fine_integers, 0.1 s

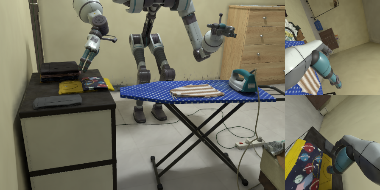R 848 -627 739, 7 -43 -90, 96 -22 18, 57, tips 21 19 153, 30 96 155, 6 96 155. L 755 170 903, 52 -84 14, -85 -50 16, 119, tips 21 13 152, 30 -130 154, 6 -130 154. Camera 2140 -718 1082, -89 27 -36, 28 96 2
84816,-62744,73933,21615,16576,-2937,5721,2118,1880,15330,2961,9643,15497,592,9638,15453,75493,16976,90331,14941,-6785,15706,11900,2134,1348,15195,2993,-12955,15362,576,-13006,15449

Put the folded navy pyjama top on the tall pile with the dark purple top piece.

84825,-60482,74251,22087,14761,-1858,3946,2169,2794,15229,2961,8984,15346,591,9439,15404,75490,16990,90351,14942,-6781,15709,11900,2133,1348,15195,2993,-12955,15362,576,-13005,15449
